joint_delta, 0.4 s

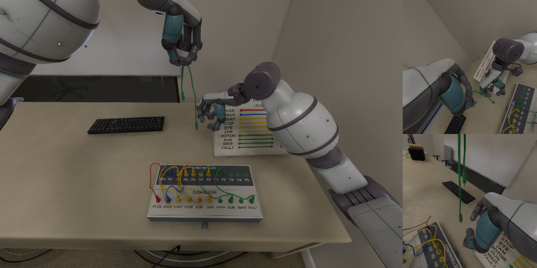R joints 73 33 -35 118 65 -84 31, 652 -18 248, -20 31 -93, 83 56 0, 12, tips 24 35 133, 26 81 135, 9 54 93. L joints 112 38 -51 117 77 -95 37, 644 42 477, 0 0 -100, -81 58 0, 0, tips 24 -48 134, 28 -65 135, 9 -56 79. Torso joints 415. Base. Head 0 45. Camera 225 -1 629, 71 0 -71, 0 -100 0

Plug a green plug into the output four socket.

Rt500499500i501500500m500500500 Lt500496498i501504498m500500500 B495501500
